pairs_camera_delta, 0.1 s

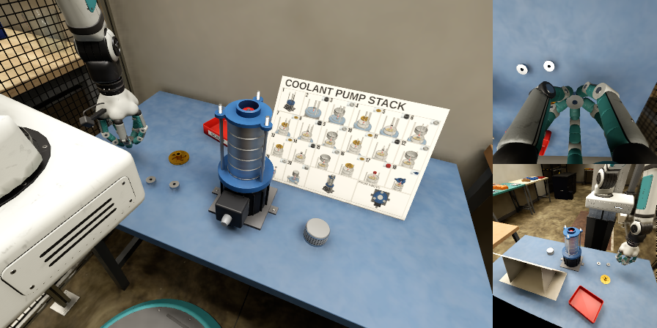R -330 -69 740, -4 74 68, -28 -66 70, 21, tips 0 -19 146, 18 -6 147, 11 15 146, -11 15 146, -18 -6 146. Base. Camera 584, 3 -73 -68

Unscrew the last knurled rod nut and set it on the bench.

position x=-2 y=+38 z=+35 rotation rx=+0.0 ry=+5.9 rz=+5.8 grip=-15 thumb thumb_x=+0 thumb_y=+13 thumb_z=-7 index index_x=-19 index_y=+5 index_z=-10 middle middle_x=-10 middle_y=-15 middle_z=-10 ring ring_x=+11 ring_y=-14 ring_z=-11 little little_x=+16 little_y=+6 little_z=-9 | base forward=+0 left=+0 turn_left=+0.0
